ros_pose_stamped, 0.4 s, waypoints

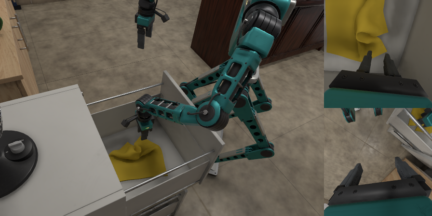R 468 62 750, 0 0 -100, 0 100 0, 94. L 362 350 449, 0 0 -100, 62 -78 0, 36. Camera 195 942 1326, 11 -66 -74, -95 -28 11
right_pose: {position: {x: 0.4685, y: 0.0625, z: 0.7502}, orientation: {x: 0.000, y: -1.000, z: 0.000, w: 0.000}}
right_gripper: {position: 0.0940}
left_pose: {position: {x: 0.3624, y: 0.3498, z: 0.4492}, orientation: {x: 0.944, y: 0.330, z: 0.002, w: 0.001}}
left_gripper: {position: 0.0359}

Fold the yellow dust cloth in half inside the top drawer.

right_pose: {position: {x: 0.4686, y: 0.0625, z: 0.7501}, orientation: {x: 0.000, y: -1.000, z: 0.000, w: 0.000}}
left_pose: {position: {x: 0.3654, y: 0.3390, z: 0.4432}, orientation: {x: 0.940, y: 0.342, z: 0.002, w: 0.000}}
